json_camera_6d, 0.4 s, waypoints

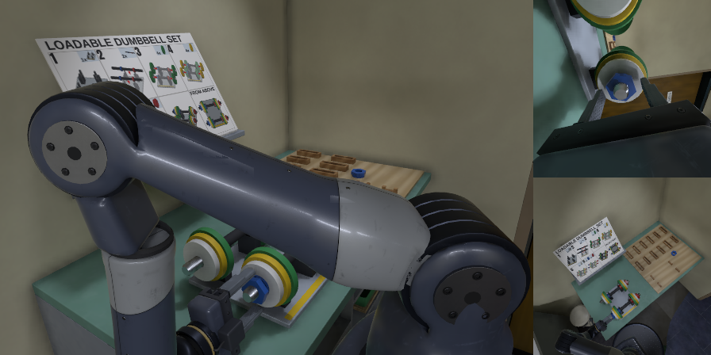R -28 204 654, 55 -32 77, -15 -95 -28, 66. Base. Camera 517, -3 -93 -37
{"arm": {"position": [-0.028, 0.204, 0.654], "rotation": [-0.819, -0.039, 0.572, -0.152, -0.947, -0.283], "gripper": 0.066}, "base": [0.000, 0.000, 0.000]}

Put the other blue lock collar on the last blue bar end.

{"arm": {"position": [-0.046, 0.190, 0.625], "rotation": [-0.821, -0.048, 0.569, -0.144, -0.947, -0.288], "gripper": 0.066}, "base": [0.000, -0.001, 0.001]}
